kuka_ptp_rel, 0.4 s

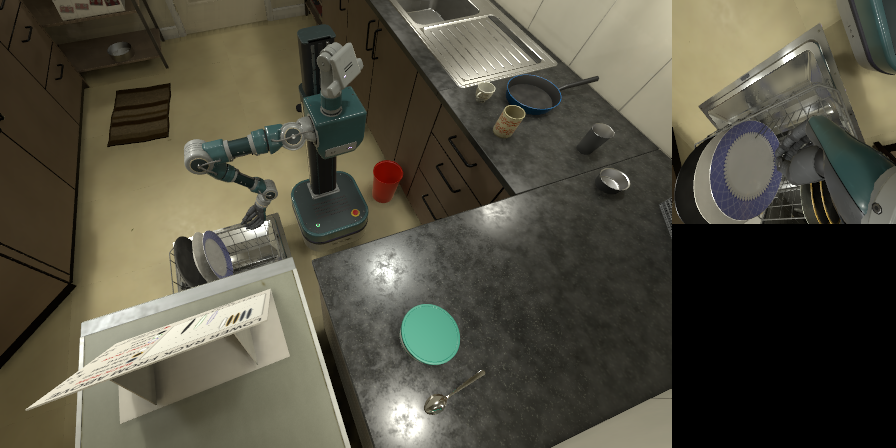R joints 43 95 -126 136 -3 -77 -25, 111 -463 463, 30 -91 -30, -18 25 -95, 0, tips 16 43 122, 21 55 124, 4 56 124, -13 57 122, -27 59 109. Torso joints 366. Base. Camera 912 -317 1729, -45 18 -88, 35 94 1

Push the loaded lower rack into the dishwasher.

PTP_REL {A1 -11.98, A2 -2.54, A3 -10.73, A4 -7.86, A5 -27.39, A6 4.61, A7 11.92}
SET_thumb({thumb_x 0.3, thumb_y 3.9, thumb_z 0.6})
SET_index({index_x 0.1, index_y -2.6, index_z -0.2})
SET_middle({middle_x 0.0, middle_y -4.1, middle_z 0.5})
SET_ring({ring_x 0.0, ring_y -5.1, ring_z -0.9})
SET_little({little_x 0.0, little_y -5.5, little_z 0.0})
